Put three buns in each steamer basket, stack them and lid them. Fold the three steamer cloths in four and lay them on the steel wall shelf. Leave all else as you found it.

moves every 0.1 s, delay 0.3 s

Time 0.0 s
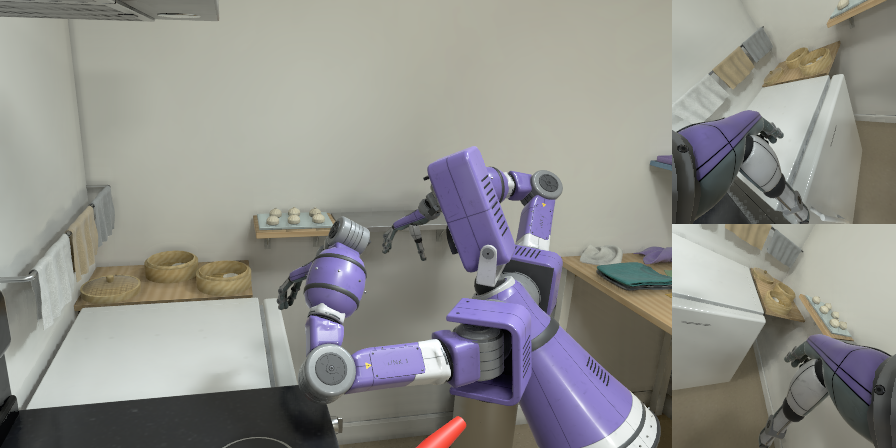C517 R553635627500600500414500551096t515488623i521606624m504606625r487607622e648588633 L488638541500600500586500449096t515512623i521394624m504394625r487393622e498639473

hold
R500497500 L500497500
R501491500e501491498 L501491500e502489497
R501483499e502482497 L501483499e504480495
R501477499e502476496 L501476499e504473495
R500474500e501477496 L500475500e503474498
R500476501e501478497 L500476500e503476499
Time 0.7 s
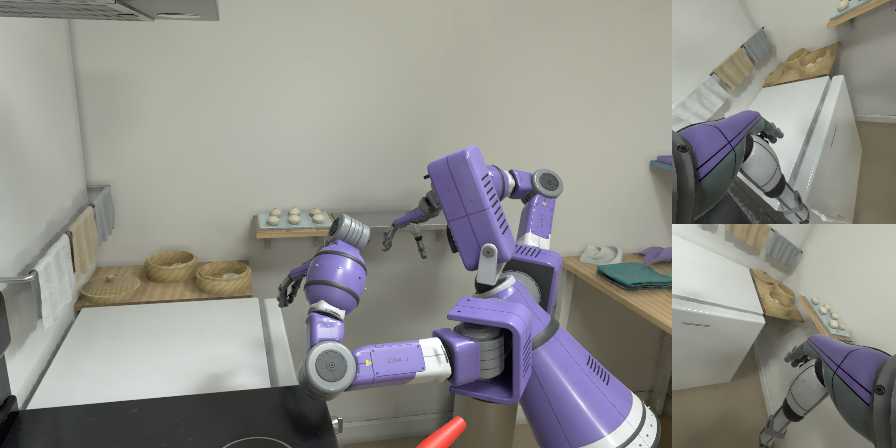C517 R553632627500600500414500551096t515488623i521606624m504606625r487607622e648587632 L488636541500600500586500449096t515512623i521394624m504394625r487393622e498637472

R500478500500500501500e501478497 L500477500e503477498
R500480500e501478498 L500479500500500501500e503478498
R500477500e500477498 L500477500e503476498
R500478500e499477498 L500479501e503477498
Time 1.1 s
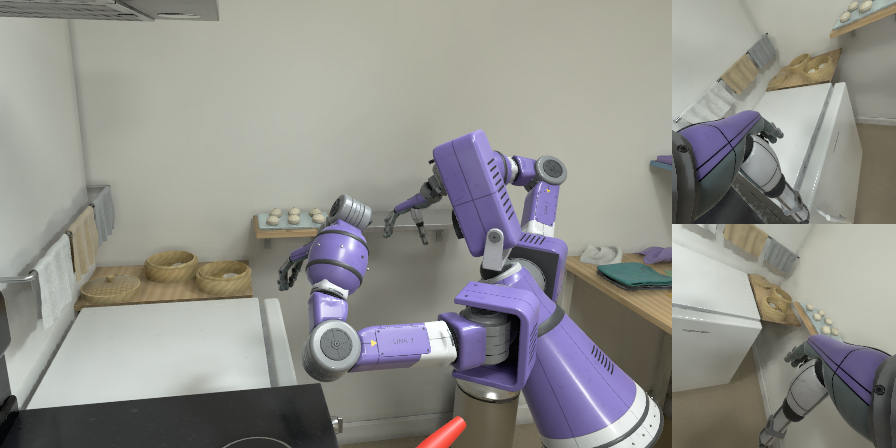C517 R554622627500600500414500551096t515488623i521606624m504606625r487607622e649578631 L488625541500600500586500449096t515512623i521394624m504394625r487393622e500626471

R499478500e499476497 L499478501e503477498
R499480500500500499500e499477498 L499480500e503478497
R499484501e499478499 L500484500e503480496
R500492501e499486500 L500493500500500499500e503488496
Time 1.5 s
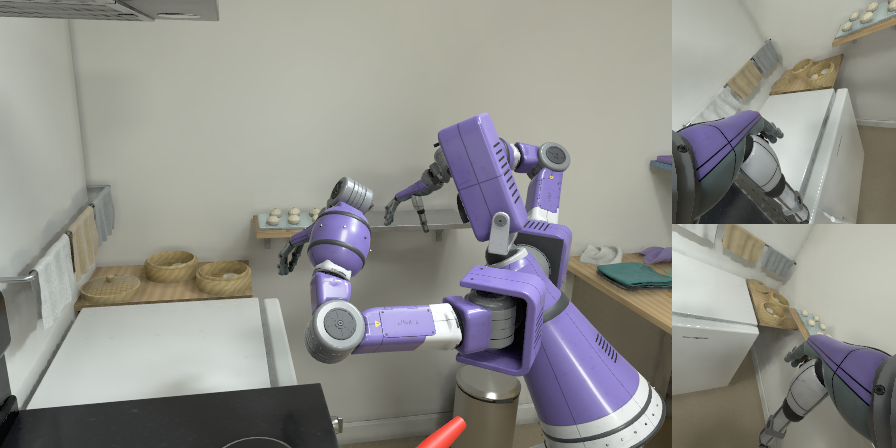C517 R553613627499600500414499551096t515488623i521606624m504606625r487607622e649568630 L488616541499600500586501449096t515512623i521394624m504394625r487393622e501616471

hold
hold
hold
hold
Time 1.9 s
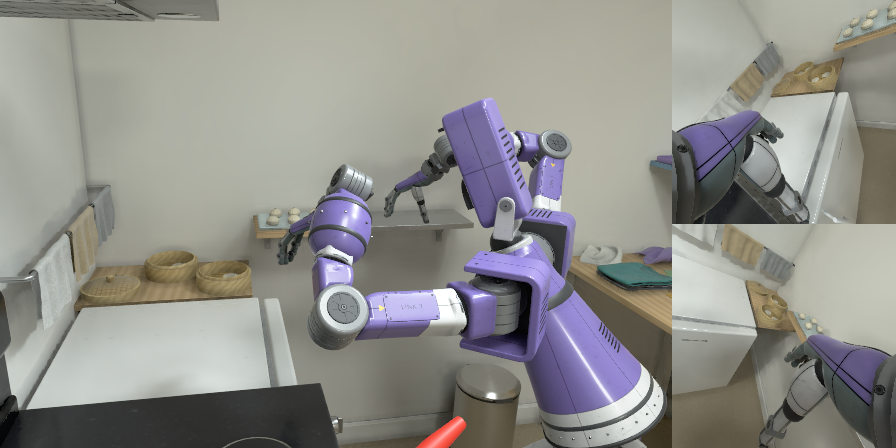C517 R553607627500600500414500551096t515488623i521606624m504606625r487607622e649560629 L488611541500600500586500449096t515512623i521394624m504394625r487393622e502608470

hold
R501500498500498501500
R502500497500496503500
R504499495501493504500
R506499494501491505500
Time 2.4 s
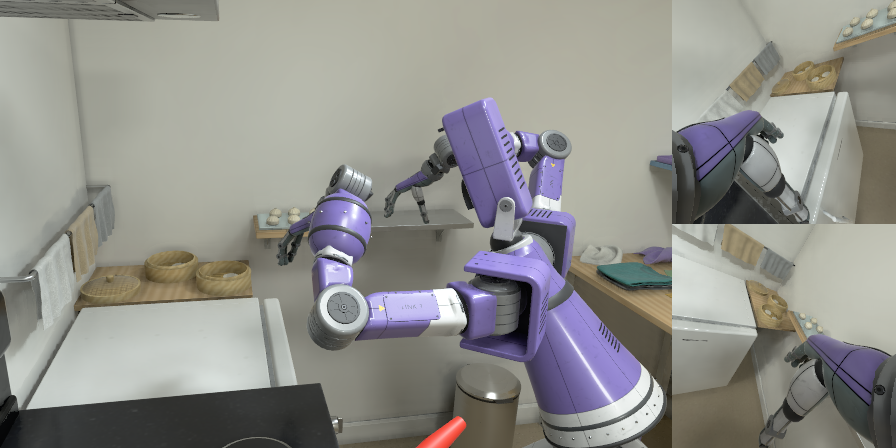C517 R553607627500600500414500551096t515488623i521606624m504606625r487607622e649560629 L488611541500600500586500449096t515512623i521394624m504394625r487393622e502608469

R508500492501489507500
R509500491501487508500
R509500490501486508500
R509500490501486508500
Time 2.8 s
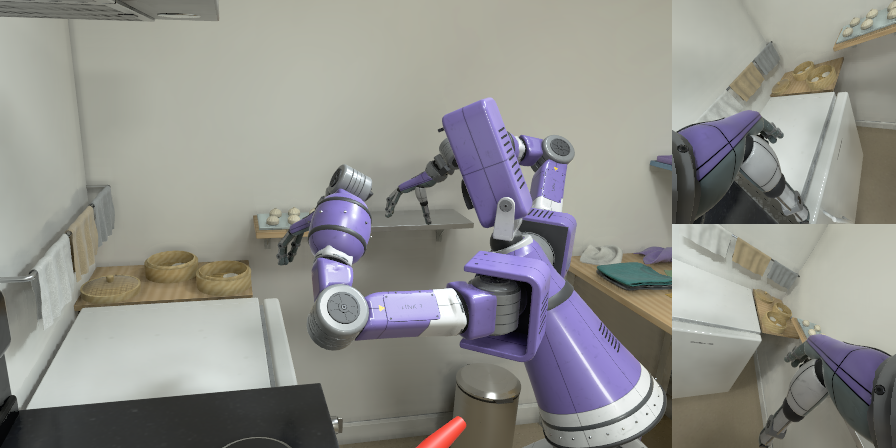C517 R555607625495600501410495543096t515488623i521606624m504606625r487607622e653565632 L488611541500600500586500449096t515512623i521394624m504394625r487393622e502608469

R509501490501486508500
R510501491501486508500
R509500491501486509500
R509500491501486508500
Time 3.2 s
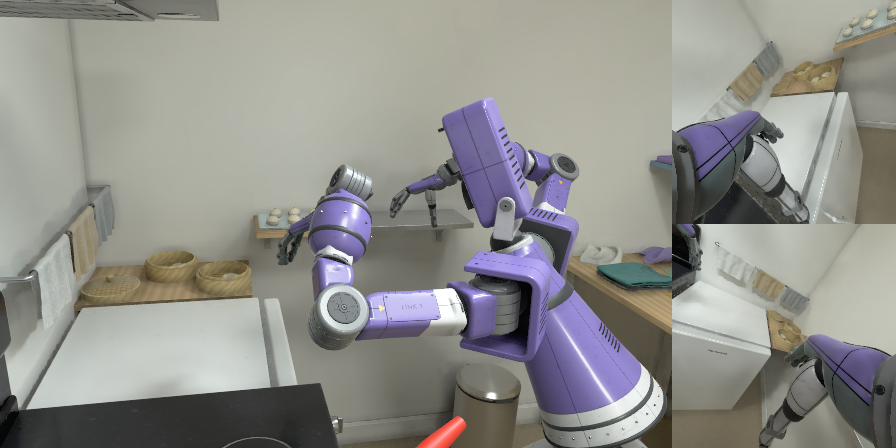C517 R558607622483598500405483525096t515488623i521606624m504606625r487607622e660579638 L488611541500600500586500449096t515512623i521394624m504394625r487393622e502608469

R509500490501485508500
R509501491501486508500
R510501491501486508500
R510500492501486508500
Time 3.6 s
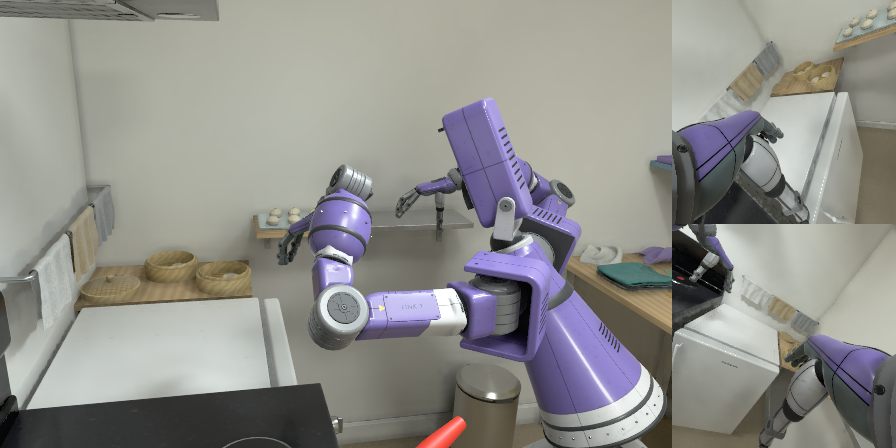C517 R562607618471596496404471505096t515488623i521606624m504606625r487607622e662600644 L488611541500600500586500449096t515512623i521394624m504394625r487393622e502608469

R508501492501487507500
R506501493501490506500
R505500495501493504500
R504500497500495503500
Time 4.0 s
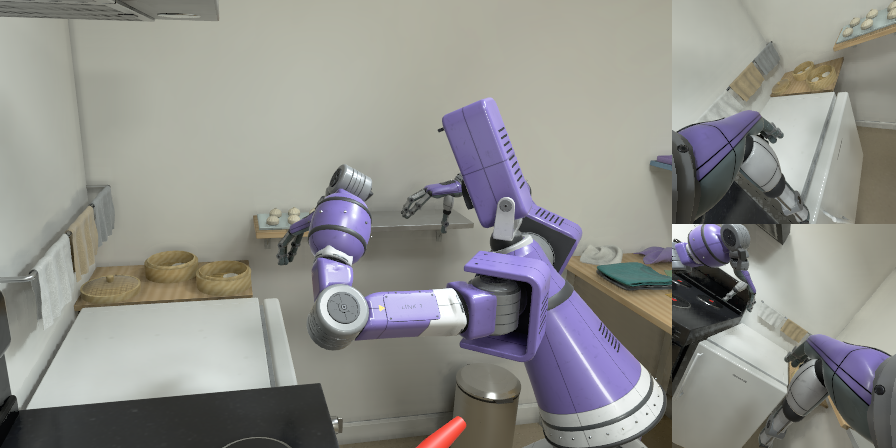C517 R565607614460591490410459485096t515488623i521606624m504606625r487607622e656623646 L488611541500600500586500449096t515512623i521394624m504394625r487393622e502608469

R502500499500497501500
hold
hold
hold
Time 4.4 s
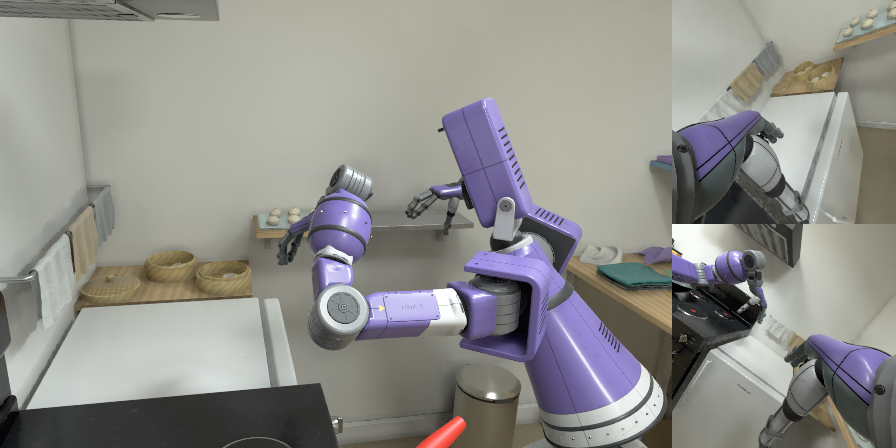C517 R567607612455588486415453475096t515488623i521606624m504606625r487607622e653632646 L488611541500600500586500449096t515512623i521394624m504394625r487393622e502608469

Re506495499
Re514489497
Re519485495
Re518485494
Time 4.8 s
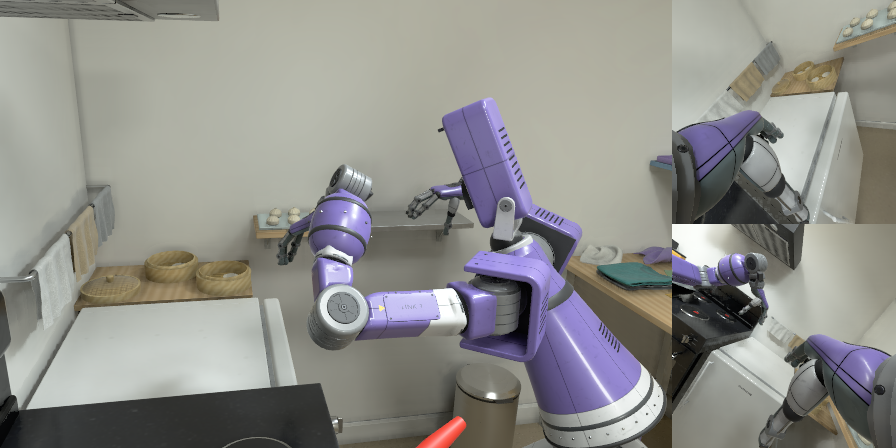C517 R568607612455588486416453474096t515488623i521606624m504606625r487607622e653633646 L488611541500600500586500449096t515512623i521394624m504394625r487393622e502608469

Re515486495
Re514488495
Re512488496
Re510489496
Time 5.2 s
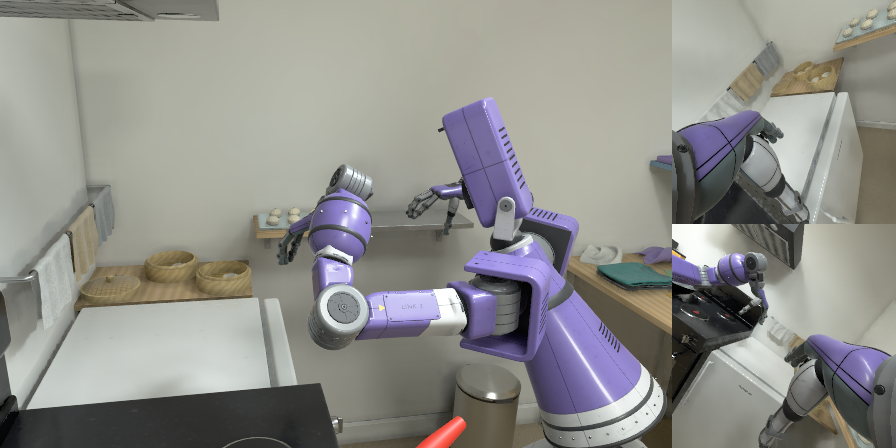C517 R568607612455588486416453474096t515488623i521606624m504606625r487607622e659627644 L488611541500600500586500449096t515512623i521394624m504394625r487393622e502608469

Re509491496
Re508491496
Re507491496
Re507492497
